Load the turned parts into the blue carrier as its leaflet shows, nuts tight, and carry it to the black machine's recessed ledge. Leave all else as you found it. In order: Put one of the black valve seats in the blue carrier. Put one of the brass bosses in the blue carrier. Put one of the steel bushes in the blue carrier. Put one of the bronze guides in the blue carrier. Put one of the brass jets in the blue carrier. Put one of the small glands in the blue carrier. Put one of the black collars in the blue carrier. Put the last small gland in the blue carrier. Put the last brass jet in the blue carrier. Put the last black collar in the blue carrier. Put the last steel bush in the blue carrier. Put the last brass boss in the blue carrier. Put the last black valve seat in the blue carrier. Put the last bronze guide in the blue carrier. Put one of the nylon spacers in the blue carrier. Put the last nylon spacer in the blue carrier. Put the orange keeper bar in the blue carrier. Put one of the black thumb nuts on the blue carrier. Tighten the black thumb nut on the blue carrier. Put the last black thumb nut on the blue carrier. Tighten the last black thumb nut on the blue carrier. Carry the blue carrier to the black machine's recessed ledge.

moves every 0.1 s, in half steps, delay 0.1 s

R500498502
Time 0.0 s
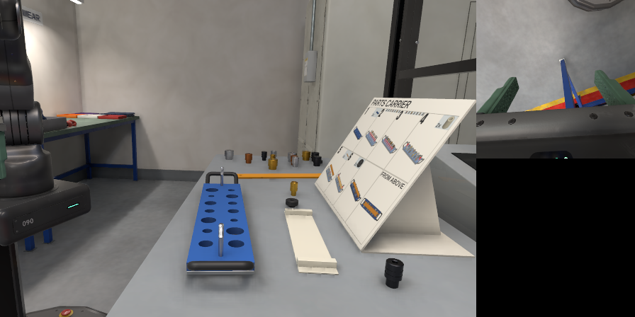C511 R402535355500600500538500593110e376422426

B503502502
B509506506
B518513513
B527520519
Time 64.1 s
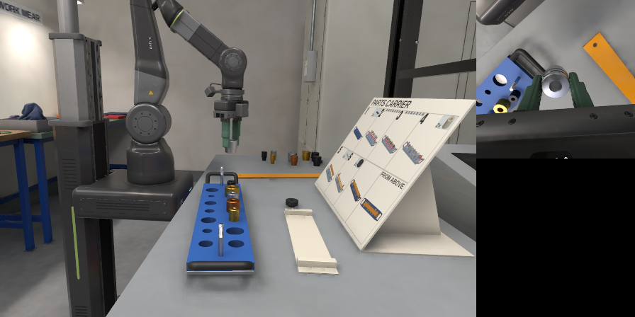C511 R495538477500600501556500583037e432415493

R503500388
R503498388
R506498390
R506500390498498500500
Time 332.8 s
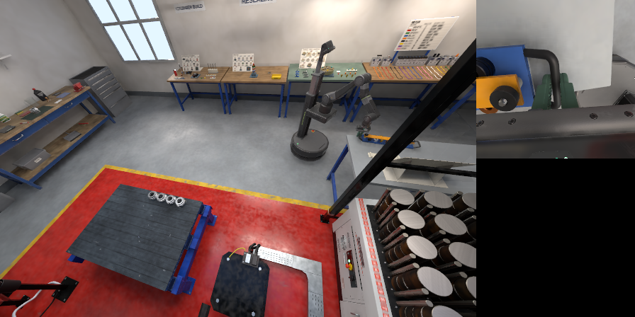C550 R781826562500600499406500535011e769706632

hold
R501498502500500500500
hold
hold
hold
R499498503500500500522
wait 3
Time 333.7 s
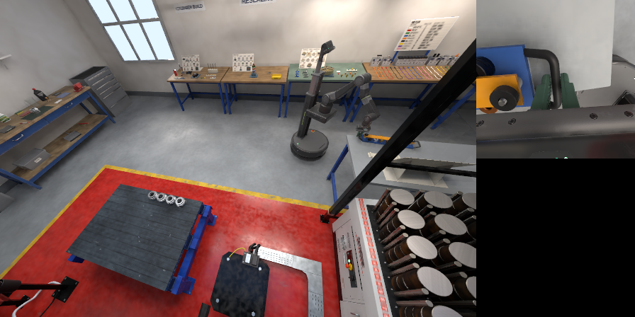C550 R781826562500600500406500534024e769707631

hold
hold
R501494502500502500500
R499478503500506500500
R497460503
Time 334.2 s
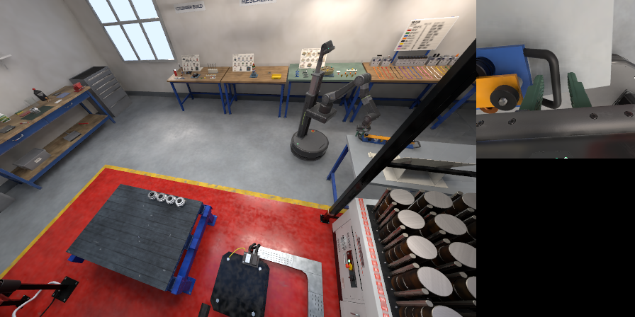C550 R781825562500600500407500536033e769707632

R495446504
R498438501
R501438502
R501446502
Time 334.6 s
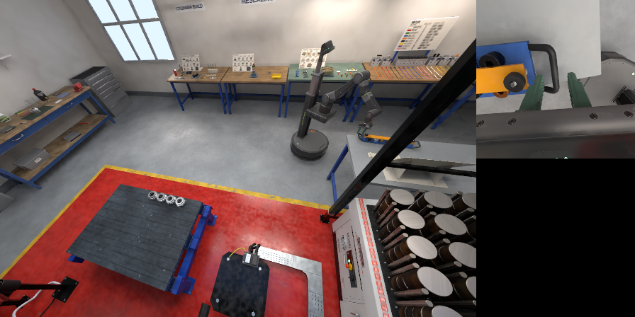C550 R780813562500600500407500537033e767702636

R499468503
R499488503
hold
hold
R514500508486498503540
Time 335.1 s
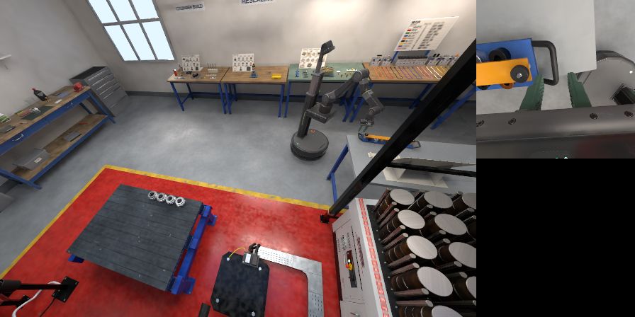C550 R780808562500600500407500537033e766700639

R526502514471496508540
R533502520464496511540
R533502520463496509540
R533500520463494509500
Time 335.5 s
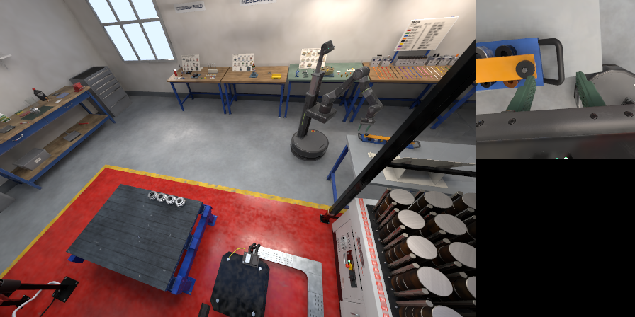C550 R785809564495598483406501535068e768696646

R532500518463494509500
R532500518463496509500
R533500520463496509500
R535498519463494509500
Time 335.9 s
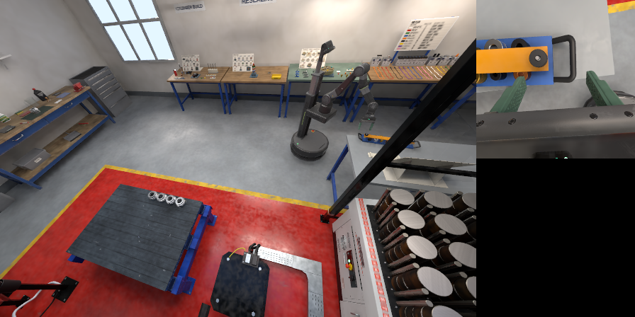C550 R792809568489590457405504531086e772694654

R535498519462494507500
R533498520462494507500
R533498520462494507500
R535498519462494507500
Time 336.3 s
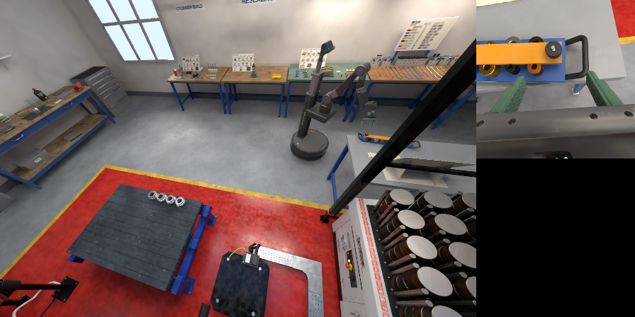C550 R799809572486574434404505526086e775694655

R535498519463494509500
R535500519463494509500
R534502517462496507500
R533508515462496507500
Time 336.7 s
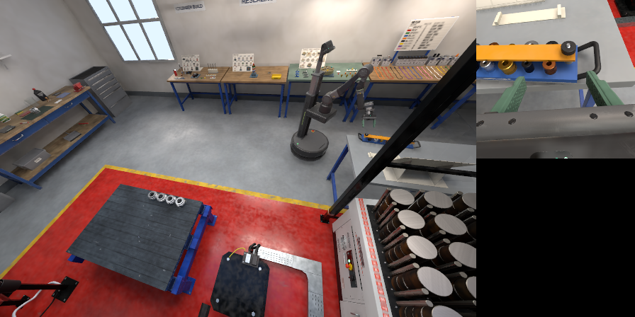C550 R807809576485552416402504520086e783699653

R531514514463494509500
R522522509463494509500
R515528501463496509500
R506530493463496509500
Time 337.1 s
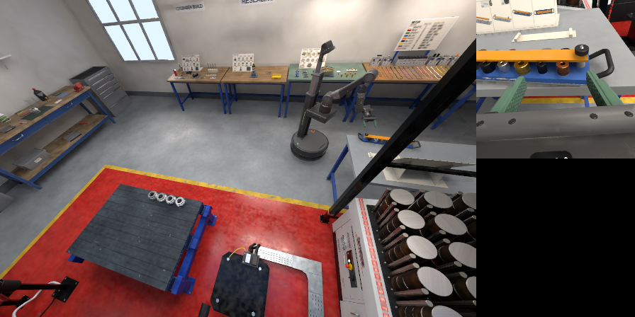C550 R813812579486526405401503516086e797710646

R500532487465496509500
R495540474477496506500
R492544460489498504500
R492528454
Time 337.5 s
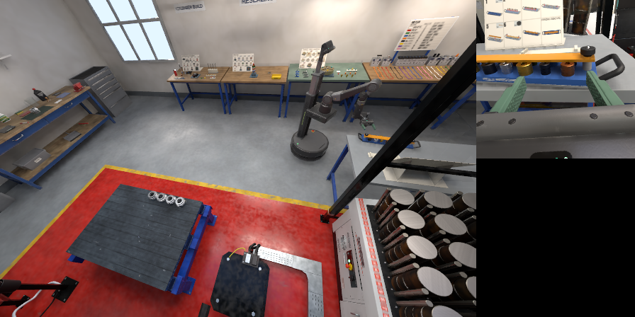C550 R814820576488503401401500512086e807729635

R494508460
R494498477
hold
hold
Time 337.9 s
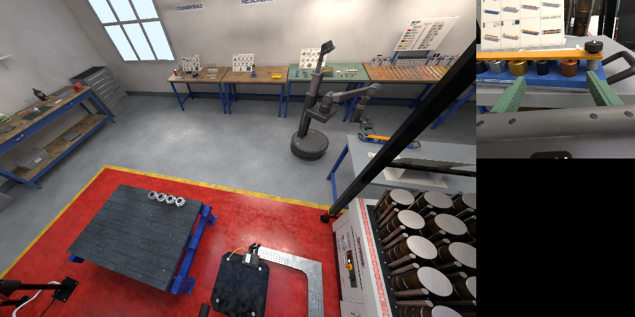C550 R813824568488501401401500512086e805734628

hold
R499498498
R498500494498498501500
R497500491
R497498491
